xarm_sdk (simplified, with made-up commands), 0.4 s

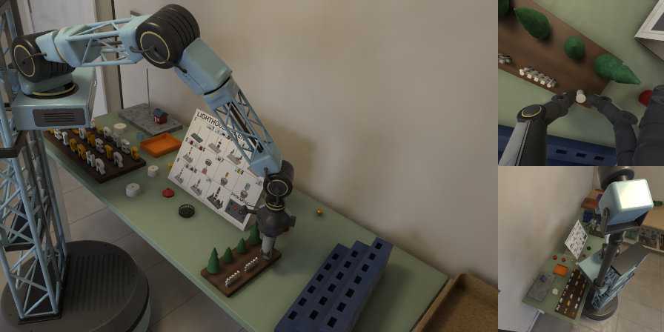R 689 -427 48, 3 5 -100, 50 86 6, 18, tips 0 -22 176, 30 123 158, 0 20 178, -30 123 159. Base. Camera 331 -1312 951, 24 81 -54, 97 -24 8
arm.set_servo_cartesian([689.4, -427.5, 48.1, 176.5, -0.2, 149.8])
arm.set_gripper_position(103)
arm.move_thumb(0.0, -21.9, 176.0)
arm.move_index(30.3, 123.3, 158.3)
arm.move_middle(0.0, 19.8, 178.1)
arm.move_ring(-30.3, 122.6, 159.0)
base.move(0.0, 0.0, 0.0)

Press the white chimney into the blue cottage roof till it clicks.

arm.set_servo_cartesian([689.0, -426.9, 54.5, 176.5, -0.2, 149.8])
arm.set_gripper_position(0)
arm.move_thumb(0.0, -13.6, 173.4)
arm.move_index(30.3, 122.1, 159.0)
arm.move_middle(0.0, 7.5, 173.7)
arm.move_ring(-30.3, 121.8, 159.7)
base.move(0.1, 0.0, 0.0)
